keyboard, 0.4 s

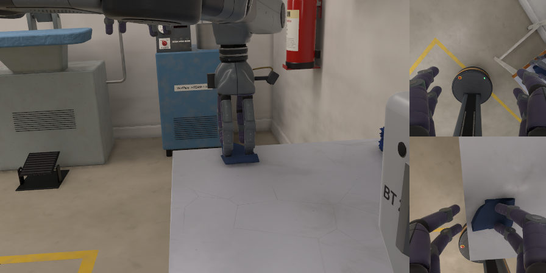R 55 310 867, 0 100 -4, 5 -4 -100, 69, tips 22 -44 176, 22 44 176, -22 44 176, -22 -44 176. L -177 75 1106, 0 100 0, 75 0 -66, 151, tips 22 88 176, 22 -88 176, -22 -88 176, -22 88 176. Camera 330, -1 32 95, 100 4 0

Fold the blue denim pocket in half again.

R> a1 f10 w19 k14 l1 x5 thumb 0 2 0 middle 0 -2 1 ring 0 3 0
